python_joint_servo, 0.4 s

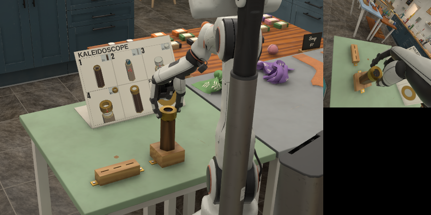R joints 41 6 110 21 72 -116, 505 -209 194, 0 0 -100, 82 58 -1, 16, tips -5 40 177, 47 92 179, 9 63 97, -14 59 87, -30 58 78. Torso joints 519. Camera -621 920 1043, 63 -62 -47, -69 -72 2
arm.servo_j([0.713, 0.100, 1.916, 0.368, 1.264, -2.016])
arm.gripper.move(0.016)
arm.move_thumb(-0.005, 0.040, 0.177)
arm.move_index(0.047, 0.092, 0.179)
arm.move_middle(0.009, 0.063, 0.097)
arm.move_ring(-0.014, 0.059, 0.087)
arm.move_little(-0.030, 0.058, 0.078)
torso.move(0.519)

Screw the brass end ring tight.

arm.servo_j([0.712, 0.099, 1.917, 0.368, 1.263, -2.015])
arm.gripper.move(0.009)
arm.move_thumb(0.012, 0.044, 0.176)
arm.move_index(0.035, 0.087, 0.176)
